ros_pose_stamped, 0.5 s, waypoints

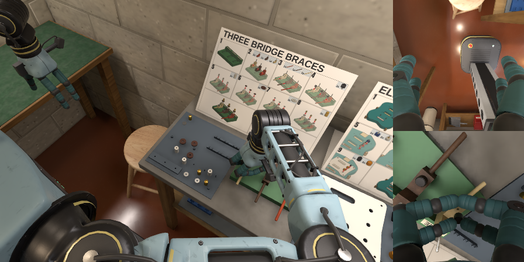R 466 -319 905, -1 1 -100, -72 69 1, 0, tips 19 -6 107, 19 6 107, -19 10 109, -19 -10 109. L 318 249 1047, 0 0 -100, 0 -100 0, 112, tips 19 66 131, 19 -66 131, -19 -66 131, -19 66 131. Base. Camera 93 -344 1553, 51 29 -81, 52 -86 2
right_pose: {position: {x: 0.4663, y: -0.3186, z: 0.9047}, orientation: {x: 0.393, y: -0.919, z: -0.007, w: 0.003}}
right_gripper: {position: 0.0000}
right_thumb: {thumb_x: 0.0186, thumb_y: -0.0058, thumb_z: 0.1073}
right_index: {index_x: 0.0186, index_y: 0.0059, index_z: 0.1072}
right_middle: {middle_x: -0.0186, middle_y: 0.0098, middle_z: 0.1092}
right_ring: {ring_x: -0.0186, ring_y: -0.0101, ring_z: 0.1094}
left_pose: {position: {x: 0.3184, y: 0.2495, z: 1.0471}, orientation: {x: 1.000, y: 0.000, z: -0.001, w: 0.000}}
left_gripper: {position: 0.1117}
left_thumb: {thumb_x: 0.0186, thumb_y: 0.0661, thumb_z: 0.1310}
left_index: {index_x: 0.0186, index_y: -0.0661, index_z: 0.1310}
left_middle: {middle_x: -0.0186, middle_y: -0.0661, middle_z: 0.1310}
left_ring: {ring_x: -0.0186, ring_y: 0.0661, ring_z: 0.1310}
base: {forward: 0.0000, left: 0.0000, turn_left: 0.000}

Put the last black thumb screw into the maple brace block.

right_pose: {position: {x: 0.4661, y: -0.3203, z: 0.8992}, orientation: {x: 0.392, y: -0.920, z: 0.000, w: -0.001}}
right_thumb: {thumb_x: 0.0186, thumb_y: -0.0032, thumb_z: 0.1057}
right_index: {index_x: 0.0186, index_y: 0.0017, index_z: 0.1041}
right_middle: {middle_x: -0.0186, middle_y: 0.0017, middle_z: 0.1032}
right_ring: {ring_x: -0.0186, ring_y: -0.0017, ring_z: 0.1038}
left_pose: {position: {x: 0.3183, y: 0.2495, z: 1.0471}, orientation: {x: 1.000, y: 0.000, z: 0.000, w: 0.000}}
base: {forward: 0.0001, left: -0.0001, turn_left: 0.000}
